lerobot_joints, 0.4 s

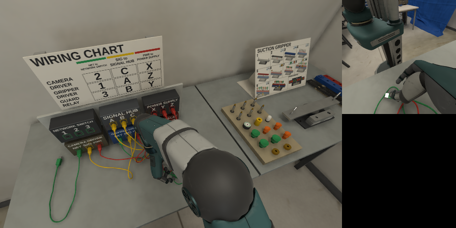R joints -84 43 85 86 -106, 142 417 72, 54 -38 -75, -82 -44 -37, 12, tips 15 27 125, 15 66 125, 6 43 75. Torso joints 598. Base. Head 53 49. Camera -13 236 697, 40 52 -75, 79 -61 0
{"j1.pos": -83.8, "j2.pos": 43.0, "j3.pos": 85.5, "j4.pos": 86.1, "j5.pos": -106.0, "grip.pos": 13, "thumb_x.pos": 15.1, "thumb_y.pos": 27.3, "thumb_z.pos": 124.7, "index_x.pos": 15.4, "index_y.pos": 65.8, "index_z.pos": 125.2, "middle_x.pos": 6.2, "middle_y.pos": 43.5, "middle_z.pos": 74.7, "t1.pos": 598.3, "forward.pos": 0.0, "left.pos": 0.0, "turn_left.pos": 0.0, "pan.pos": 52.6, "tilt.pos": 48.7}

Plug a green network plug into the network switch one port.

{"j1.pos": -82.5, "j2.pos": 49.6, "j3.pos": 79.6, "j4.pos": 92.7, "j5.pos": -121.2, "grip.pos": 13, "thumb_x.pos": 15.2, "thumb_y.pos": 27.0, "thumb_z.pos": 124.7, "index_x.pos": 14.7, "index_y.pos": 66.5, "index_z.pos": 125.7, "middle_x.pos": 6.1, "middle_y.pos": 43.4, "middle_z.pos": 74.7, "t1.pos": 598.3, "forward.pos": 0.0, "left.pos": 0.0, "turn_left.pos": 0.0, "pan.pos": 52.6, "tilt.pos": 48.6}
